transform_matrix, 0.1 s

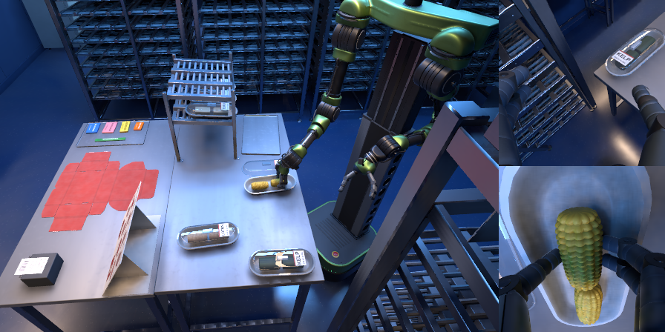R 442 -178 39, 15 -3 -99, 37 93 2, 40, tips 0 -29 145, 12 28 146, -12 28 146. L 380 248 324, 73 46 -51, 32 -88 -34, 116, tips 0 68 146, 12 -66 147, -12 -66 147. Base. Camera 1218 717 1289, -39 -61 -69, -84 54 0
right matrix: -0.916 0.374 0.148 0.442 0.373 0.927 -0.035 -0.178 -0.150 0.023 -0.988 0.039; gripper: 0.040; thumb: 0.000 -0.029 0.145; index: 0.012 0.028 0.146; middle: -0.012 0.028 0.146
left matrix: 0.604 0.317 0.731 0.380 -0.090 -0.885 0.458 0.248 0.792 -0.342 -0.506 0.324; gripper: 0.116; thumb: 0.000 0.068 0.146; index: 0.012 -0.066 0.147; middle: -0.012 -0.066 0.147
base: 0.000 0.000 0.000

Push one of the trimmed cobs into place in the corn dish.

right matrix: -0.916 0.373 0.148 0.442 0.373 0.927 -0.035 -0.178 -0.150 0.024 -0.988 0.037; gripper: 0.025; thumb: 0.000 -0.022 0.143; index: 0.012 0.023 0.145; middle: -0.012 0.022 0.145
left matrix: 0.604 0.317 0.731 0.380 -0.090 -0.884 0.458 0.248 0.792 -0.342 -0.506 0.324; thumb: 0.000 0.067 0.146; index: 0.012 -0.066 0.146
